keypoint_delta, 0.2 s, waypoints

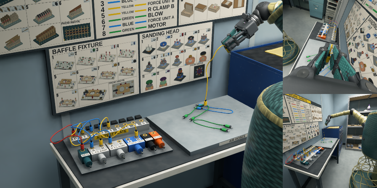R 383 557 1785, -75 57 -34, -41 0 91, 13. Base. Camera 931, -1 41 91, 100 2 0

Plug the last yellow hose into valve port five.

R491501496490492509501492486 B500500500
